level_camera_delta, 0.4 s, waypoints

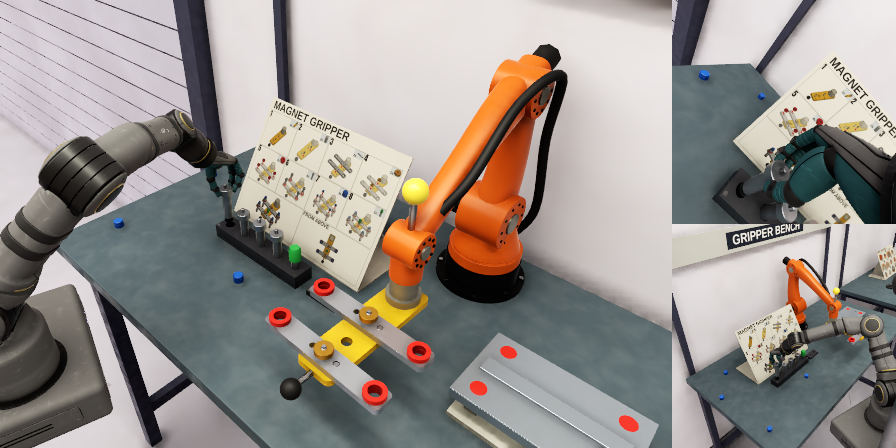R -240 650 1006, 0 100 1, 68 -1 73, 23, tips 13 20 104, 18 56 106, 4 56 106. Base. Camera 782, 1 60 80, 100 -1 0

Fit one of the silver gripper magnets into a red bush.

R504410494500500500485t501514497i499492498m500494498 B500500500
